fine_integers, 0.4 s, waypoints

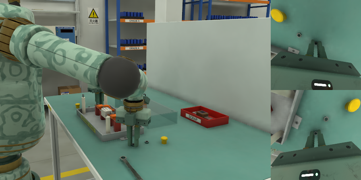R 406 -259 13, 0 0 -100, 71 -71 0, 12. L 465 245 13, 0 0 -100, 97 25 0, 12. Base. Camera 25 -1007 392, 45 87 -22, 89 -46 0
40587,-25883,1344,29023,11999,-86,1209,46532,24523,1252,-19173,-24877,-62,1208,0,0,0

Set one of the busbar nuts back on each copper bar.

40518,-24771,10603,28758,12634,-37,0,46223,24066,9647,-18805,-25176,-88,0,-22,14,2
